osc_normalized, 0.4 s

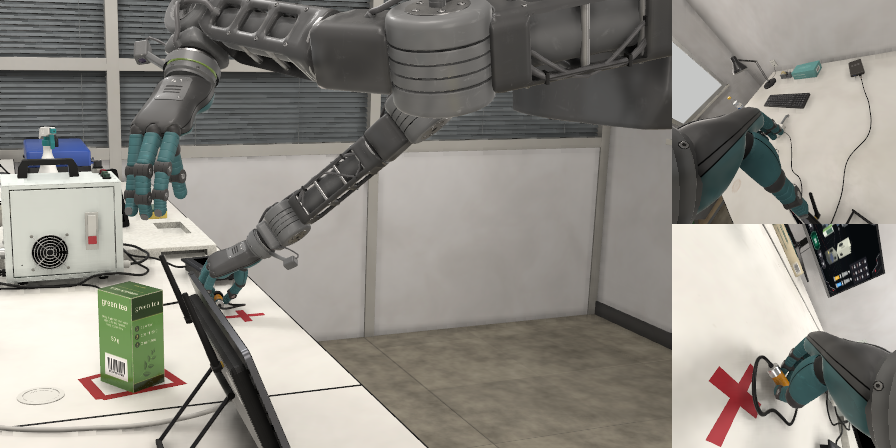R 351 -770 28, 8 -46 -88, 100 -1 9, 13, tips 16 36 123, 20 64 125, 4 64 125, -13 60 122. L 586 -15 375, 0 0 -100, -55 -84 0, 96, tips 15 12 123, 21 -106 124, 4 -106 125, -13 -107 122. Base. Camera 740 995 548, -33 -92 -20, -94 34 2

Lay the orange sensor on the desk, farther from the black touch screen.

[-0.001, 0.000, 0.062, 0.000, 0.000, 0.000, 1.00, 0.000, 0.000, 0.000, 0.000, 0.000, 0.000, 0.000, 0.000, 0.000, 0.000, 0.000, 0.000, 0.000, 0.000, 0.000, 0.000, 0.000, 0.000, -1.00, 0.000, 0.000, 0.000, 0.000, 0.000, 0.000, 0.000, 0.000, 0.000, 0.000, 0.000, 0.000, 0.000, 0.000, 0.000]
